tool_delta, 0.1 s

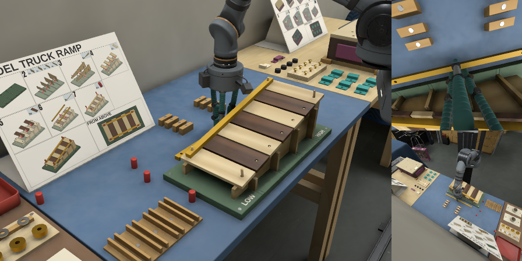R 79 574 1012, -1 100 1, 16 -1 99, 24. Base. Camera 572, 0 50 87, 100 0 0

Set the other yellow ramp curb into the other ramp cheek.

R500500490500500500476
